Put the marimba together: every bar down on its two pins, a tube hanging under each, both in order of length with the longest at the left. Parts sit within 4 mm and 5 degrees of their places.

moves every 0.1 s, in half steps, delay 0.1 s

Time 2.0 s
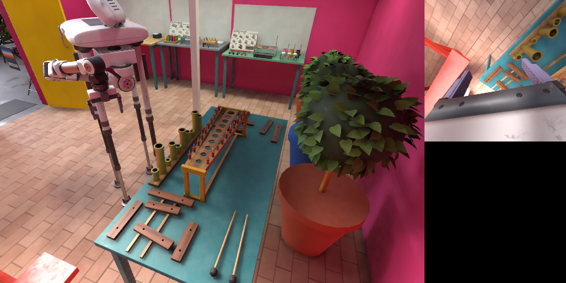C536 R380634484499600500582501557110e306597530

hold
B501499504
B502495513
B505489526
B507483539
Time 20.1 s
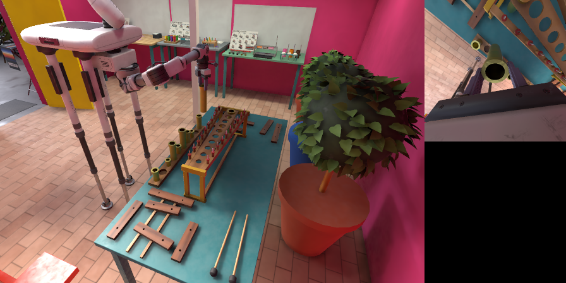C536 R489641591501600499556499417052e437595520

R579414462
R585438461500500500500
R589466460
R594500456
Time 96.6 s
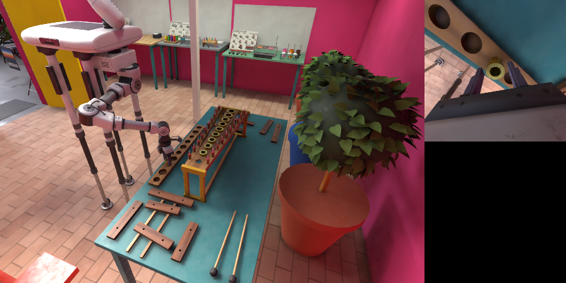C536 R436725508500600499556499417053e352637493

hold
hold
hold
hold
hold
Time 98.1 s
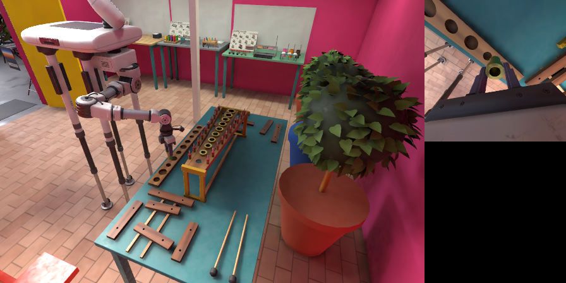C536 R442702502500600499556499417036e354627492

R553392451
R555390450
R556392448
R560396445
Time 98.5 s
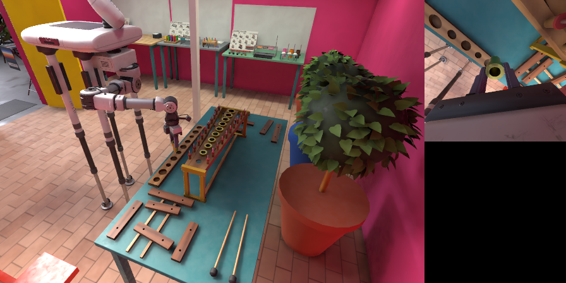C536 R453679491500600499556499417036e363617491

R562402440
R566410437
R571428433499500498500
R576448430
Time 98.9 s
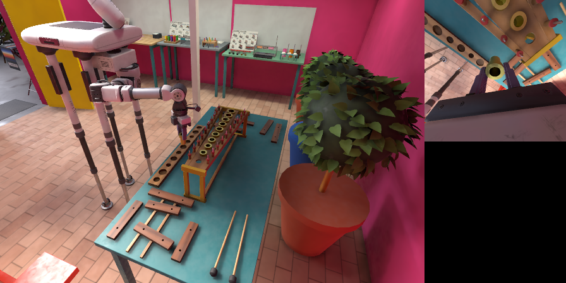C536 R467659478500600499556499417036e377608492

R576480428500500500500
R571508433
R556540446
R540556462
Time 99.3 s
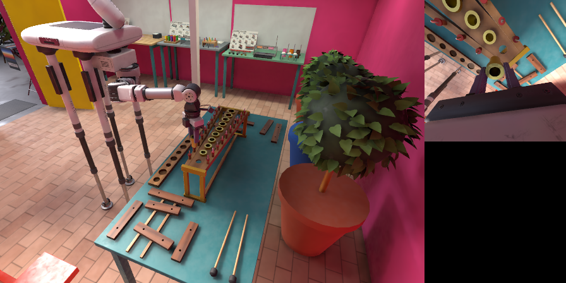C536 R482656464500600500556500417036e396608494

R519558478
R508548492
R501528498
R500512500
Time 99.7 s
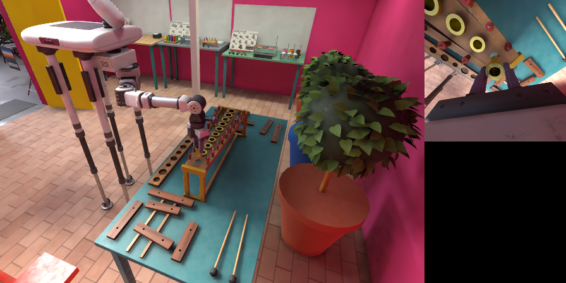C536 R486666460500600499556499417036e403614494

hold
hold
R498510501
R496520501
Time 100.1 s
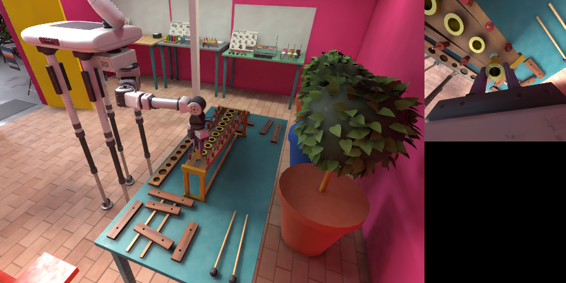C536 R486667460500600499556499417036e403614494

R496526499
R498526499
R500526500
R500530500
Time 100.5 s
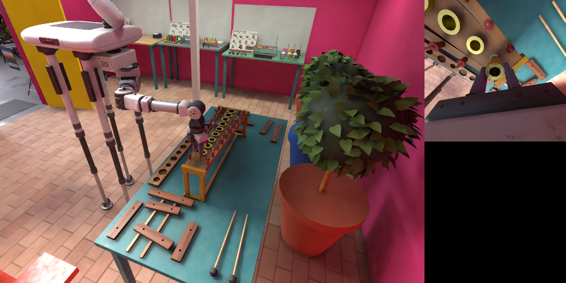C536 R485672460500600499556499417036e402617493

R500540500
R500546500
R500540500
R500530500
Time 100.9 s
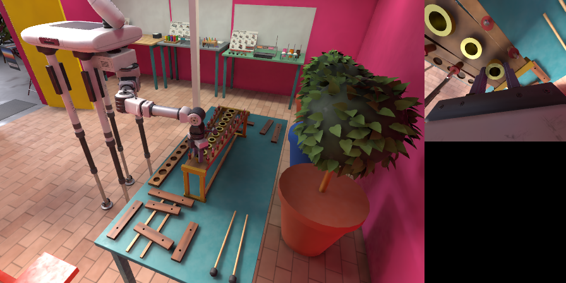C536 R485681460500600499556499417036e401620492

R500514500
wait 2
R500504500500500500514
R500504500500500500509
hold
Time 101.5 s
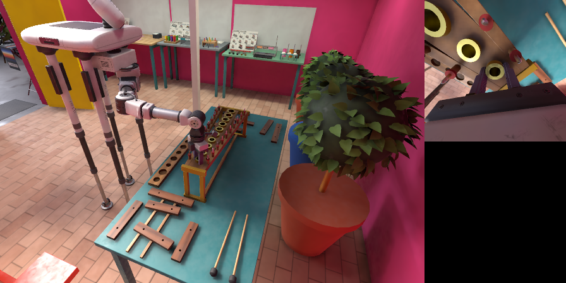C536 R485683460500600499556499417036e401622492

hold
hold
hold
R500492500
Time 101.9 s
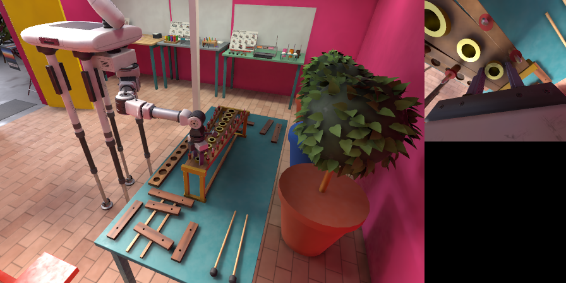C536 R485683460500600499556499417045e401622492

R501472502
R500446500
R500424500
R500420500
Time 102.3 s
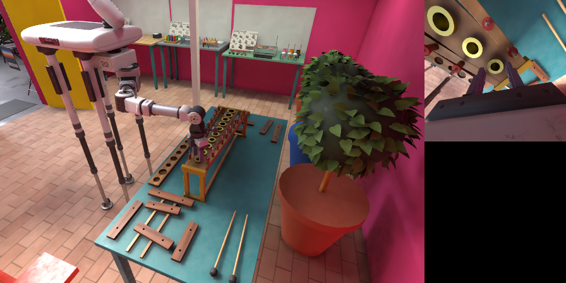C536 R485676460500600499556499417045e401620493

R500430500
R500454500
hold
R500496500
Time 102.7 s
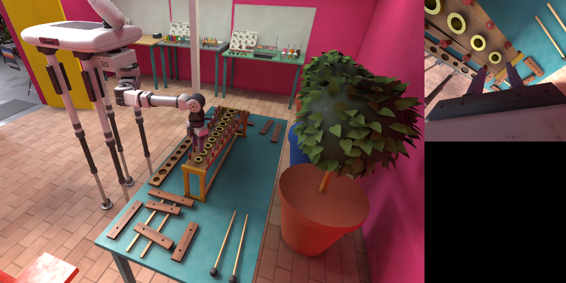C536 R485663460500600499556499417045e402613494

hold
hold
B501498500
B505493500
B512486500
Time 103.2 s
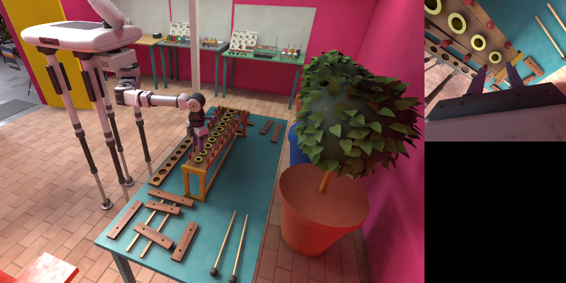C536 R485663460500600499556499417045e402613494

B519478500
B524471501
B528466501
B531462501
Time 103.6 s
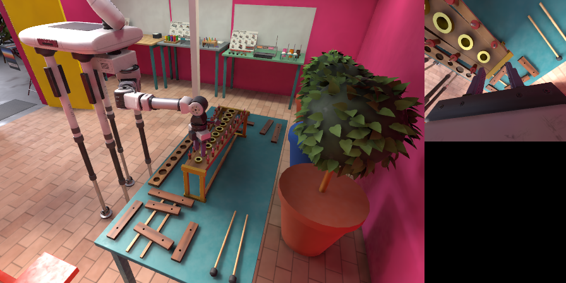C536 R489663450500600499556499417045e406613484

B533460500
B533459500
B533460501
B531462501
